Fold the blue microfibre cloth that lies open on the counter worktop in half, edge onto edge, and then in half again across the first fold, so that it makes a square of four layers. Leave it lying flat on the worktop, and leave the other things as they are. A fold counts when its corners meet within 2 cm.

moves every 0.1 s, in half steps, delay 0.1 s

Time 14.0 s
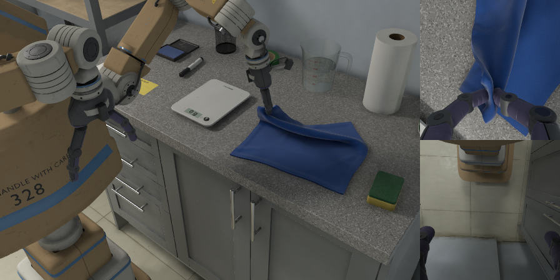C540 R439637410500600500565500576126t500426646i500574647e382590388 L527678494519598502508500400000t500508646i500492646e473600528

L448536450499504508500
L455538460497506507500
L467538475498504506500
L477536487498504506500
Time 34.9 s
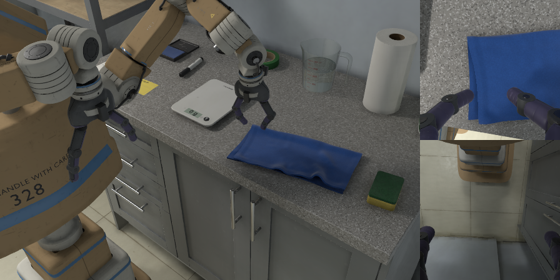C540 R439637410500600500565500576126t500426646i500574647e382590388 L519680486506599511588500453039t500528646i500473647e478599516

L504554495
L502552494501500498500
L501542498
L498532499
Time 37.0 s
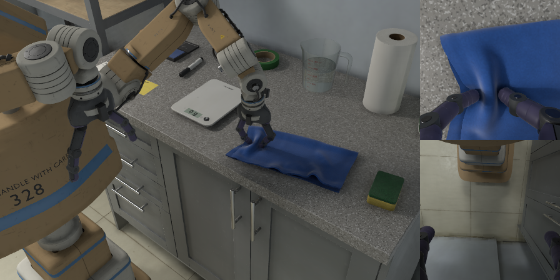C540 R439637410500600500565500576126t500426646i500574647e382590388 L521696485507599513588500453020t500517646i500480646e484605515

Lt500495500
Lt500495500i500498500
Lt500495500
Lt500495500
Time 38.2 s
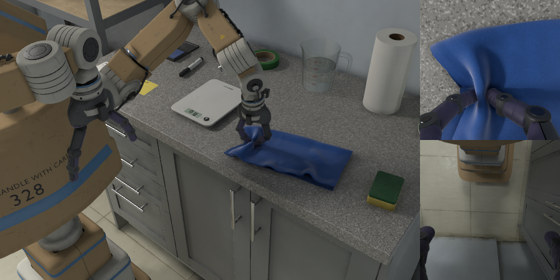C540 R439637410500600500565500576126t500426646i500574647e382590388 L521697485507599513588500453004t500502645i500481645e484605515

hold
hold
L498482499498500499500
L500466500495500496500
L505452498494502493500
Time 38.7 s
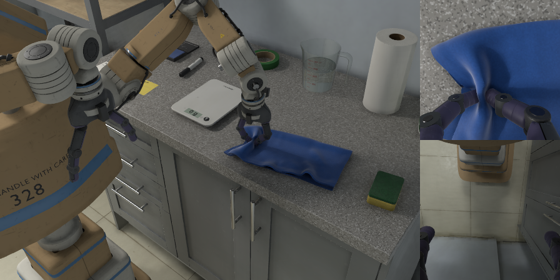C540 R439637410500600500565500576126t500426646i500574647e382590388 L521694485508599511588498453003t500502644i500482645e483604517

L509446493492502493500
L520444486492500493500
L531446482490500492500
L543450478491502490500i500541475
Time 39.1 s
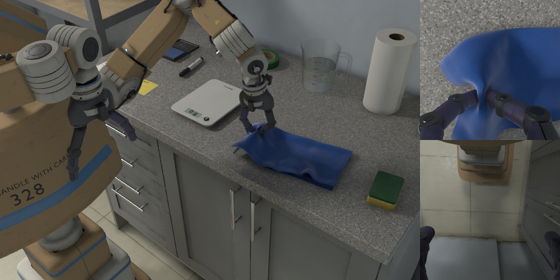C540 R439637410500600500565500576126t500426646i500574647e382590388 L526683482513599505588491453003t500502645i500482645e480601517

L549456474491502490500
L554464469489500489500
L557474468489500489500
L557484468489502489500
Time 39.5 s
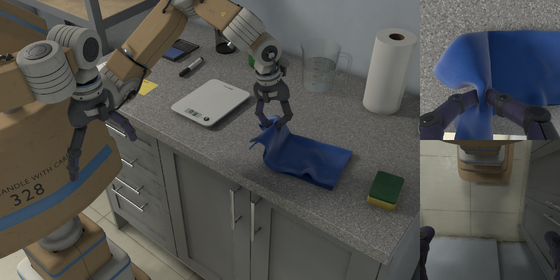C540 R439637410500600500565500576126t500426646i500574647e382590388 L537676476519598498587482453003t500502645i500483645e481599512

L554492471491502490500
L532496482495500492500
L509496493
hold
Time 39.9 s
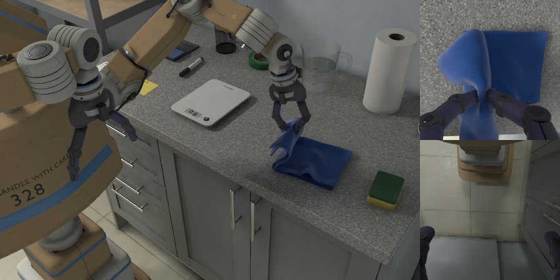C540 R439637410500600500565500576126t500426646i500574647e382590388 L545676472523597494586477454003t500502645i500483645e483600508

L496496500
hold
hold
hold
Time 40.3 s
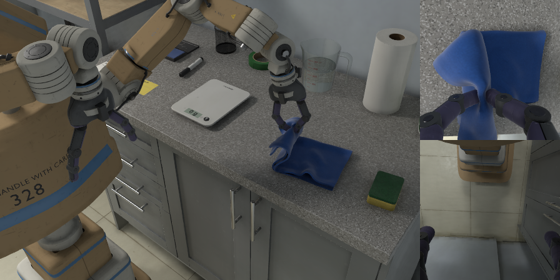C540 R439637410500600500565500576126t500426646i500574647e382590388 L545676472524597494585476454003t500502645i500483645e483601509

hold
hold
hold
hold
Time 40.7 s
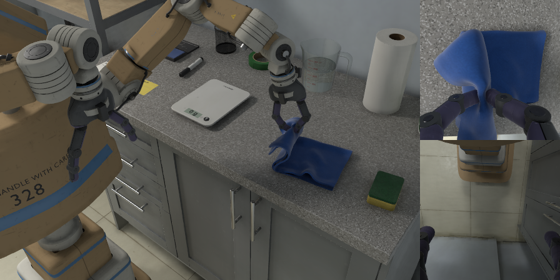C540 R439637410500600500565500576126t500426646i500574647e382590388 L545676472524597494586476454003t500502645i500483644e483601509

L512504492497500497500
L527514485494500493500
L533520481490500492500
L530522484490502492500
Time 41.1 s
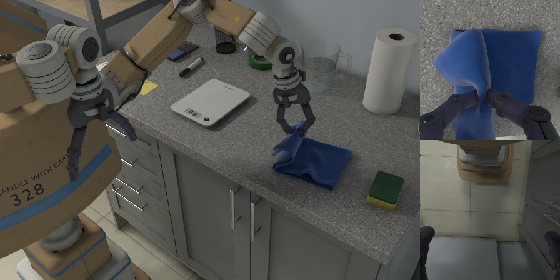C540 R439637410500600500565500576126t500426646i500574647e382590388 L550679470527596491585472455003t500502645i500483644e485603508

L522524487490502492500
L517524489491502490500
L512526492493500491500
L508524495494500493500
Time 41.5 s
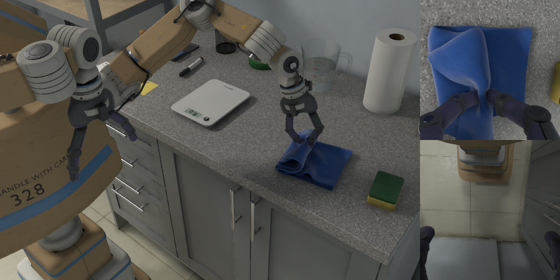C540 R439637410500600500565500576126t500426646i500574647e382590388 L555685467532594485583465456003t500502645i500483644e488607510

L503522497494500493500i500540476
L498518499493500495500
hold
hold
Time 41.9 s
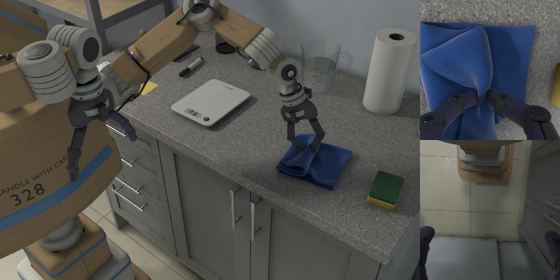C540 R439637410500600500565500576126t500426646i500574647e382590388 L556689467534592481582461457003t500502645i500483644e489610513

L496496499
hold
Lt500473481i500539477
Lt500485489i500528486
Lt500512499i500503498
Lt500530501i500484502
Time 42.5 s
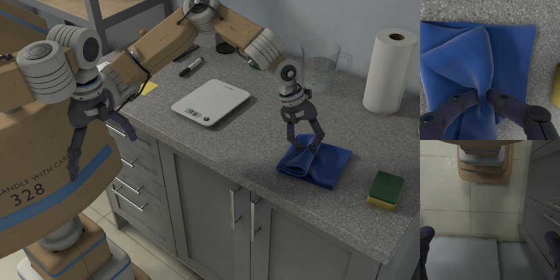C540 R439637410500600500565500576126t500426646i500574647e382590388 L556689467534592481582461457004t500505645i500484644e489610513

Lt500532501i500479503
Lt500524501i500479503
Lt500508500i500491501
Lt500500501i500498500
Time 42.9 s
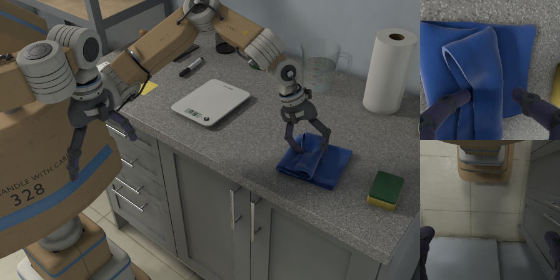C540 R439637410500600500565500576126t500426646i500574647e382590388 L556689467534592481582461457057t500538646i500465647e489610513

Lt500498500
hold
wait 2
L498500499501500498500
L502504501
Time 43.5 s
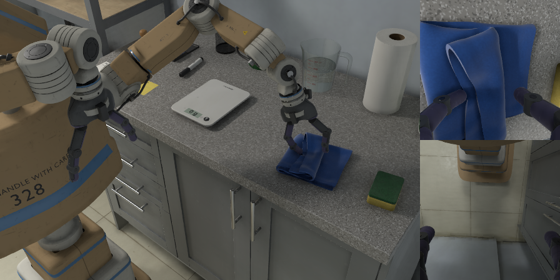C540 R439637410500600500565500576126t500426646i500574647e382590388 L556689467534592481581461457056t500536646i500464647e489610513

L508502497501502498500
L516500491501502496500
L523496485500500496500
L529496481498500495500
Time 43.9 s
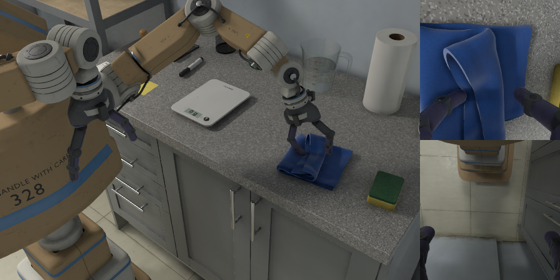C540 R439637410500600500565500576126t500426646i500574647e382590388 L559690465536591482581460457056t500536646i500464647e490611510

L533494481496500494500
L536494479496500494500
L538494480498500495500
L536492477498500495500
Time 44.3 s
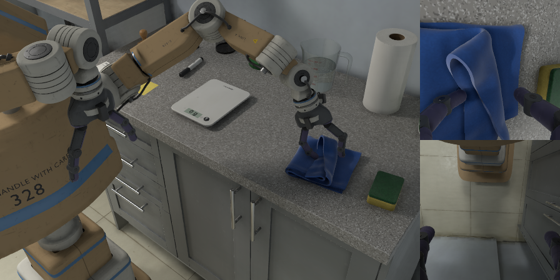C540 R439637410500600500565500576126t500426646i500574647e382590388 L567689461538590480579456457056t500536646i500464647e493613504

L531482482i500501500
L523470485
L509454493
L497440497
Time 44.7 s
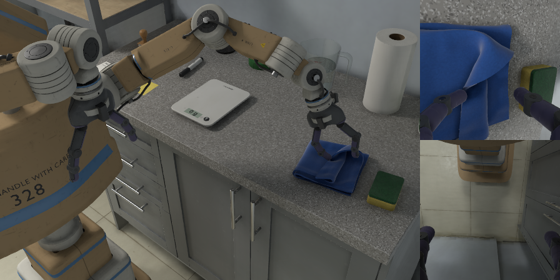C540 R439637410500600500565500576126t500426646i500574647e382590388 L573685458540589479579455458056t500536646i500465647e493613498

L473428498
L449428498502500501500
L430430499503500503500
L422438498503500508500e471464519
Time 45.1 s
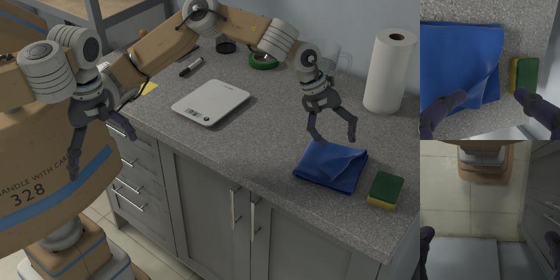C540 R439637410500600500565500576126t500426646i500574647e382590388 L565670457540590480579455457055t500536646i500465647e487604501

L423448499503500508500e478476519
L430456499503500508500e481482516
L442466499
L455472500502500505500
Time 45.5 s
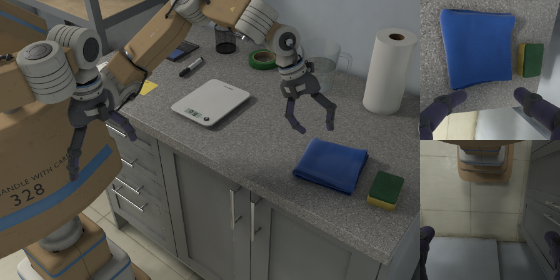C540 R439637410500600500565500576126t500426646i500574647e382590388 L551661457536591481580459457055t500536646i500465647e482599506

L474484501
hold
L496498500
hold
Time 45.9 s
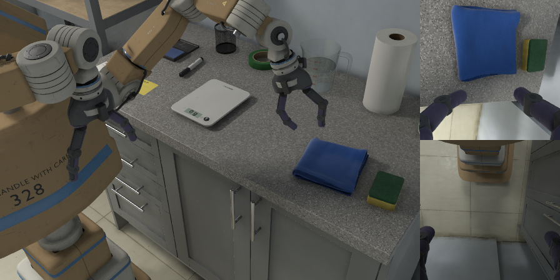C540 R439637410500600500565500576126t500426646i500574647e382590388 L548660457535592482581461457055t500536646i500465647e481598506

hold
hold
hold
hold
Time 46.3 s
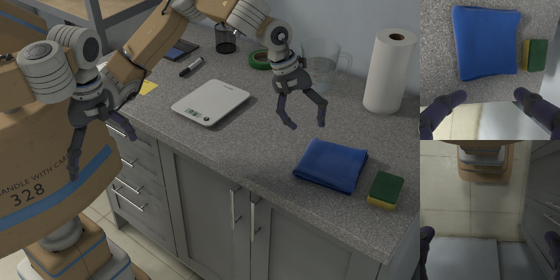C540 R439637410500600500565500576126t500426646i500574647e382590388 L548660457535592482581461456055t500536646i500465647e481598506

hold
hold
hold
hold
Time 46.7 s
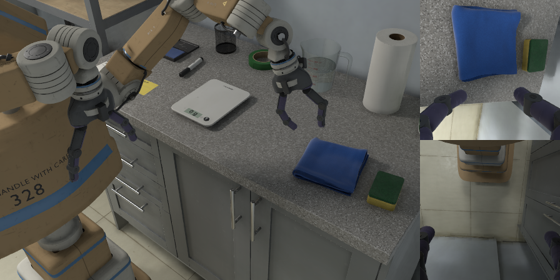C540 R439637410500600500565500576126t500426646i500574647e382590388 L548660457535592482581461456055t500536646i500465647e481598506

done
